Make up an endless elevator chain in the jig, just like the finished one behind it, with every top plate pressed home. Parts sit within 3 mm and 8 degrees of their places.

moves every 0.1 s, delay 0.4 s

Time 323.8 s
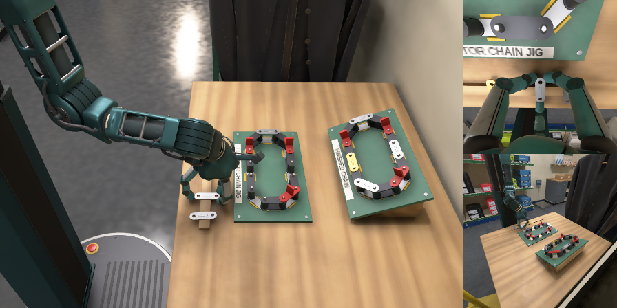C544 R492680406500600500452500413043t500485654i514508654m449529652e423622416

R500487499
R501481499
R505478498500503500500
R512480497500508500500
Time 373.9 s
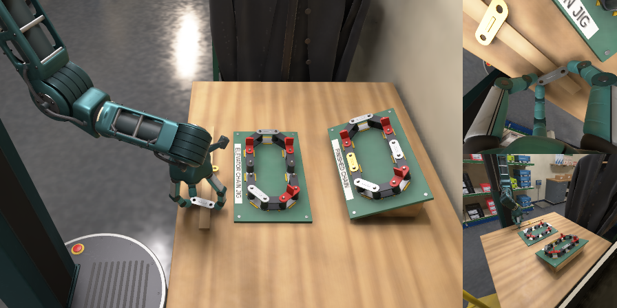C544 R479679402500600500518500402043t500486652i551530652m486508653e422610410

hold
hold
hold
R500497501500503500500
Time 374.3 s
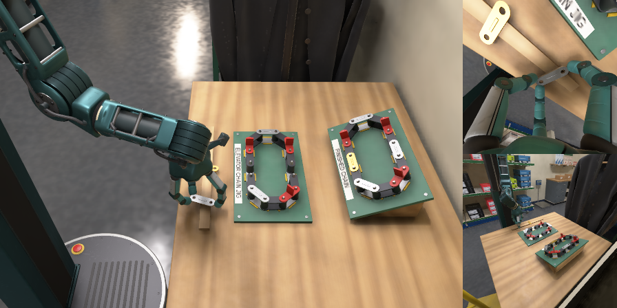C544 R479677403500600500518500402043t500486652i551530652m486508653e421610410

R500493501500506500500
R499487500500509500500
R500482500501511500500
R503478501501513500500
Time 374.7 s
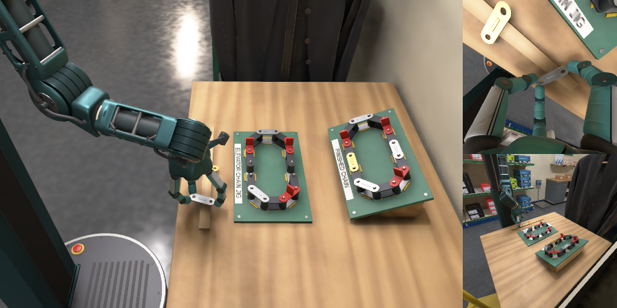C544 R479676403500600500517500402043t500486652i551530652m486508653e421610410

R508479503500514500500
R518486507500514500500
R527494511500514500500
R530499513500515500500
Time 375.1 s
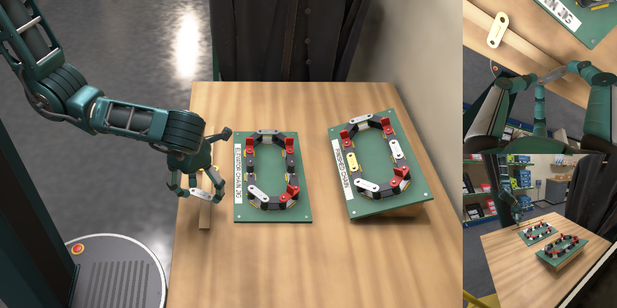C544 R479670403500600500503500400043t500486652i551530652m486508653e419611411

R527501512500515500500
R525500511501514500500
R522499509501514500500
R521498509500514499500
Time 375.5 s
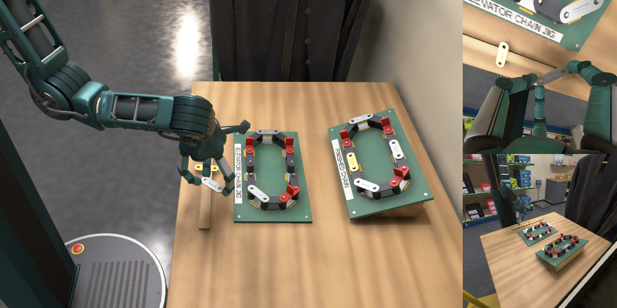C544 R488665406500600500482500402043t500486652i551530652m486508653e422610411

R521498509500515499500
R521499509500514499500
R521500509500514500500
R521500509500514500500
